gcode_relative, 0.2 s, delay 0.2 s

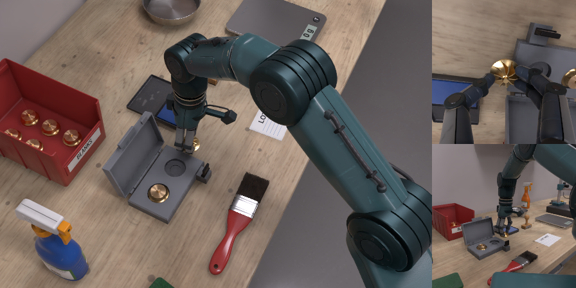R 563 182 54, -2 2 -100, -84 54 3, 23, tips 0 -18 122, 10 20 123, -10 19 123. Camera 9 331 891, 52 -19 -83, -31 -95 3

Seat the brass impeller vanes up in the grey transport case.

G91 G1 X-10.7 Y12.2 Z0.0 A0.0 B0.0 C0.0 S8.3
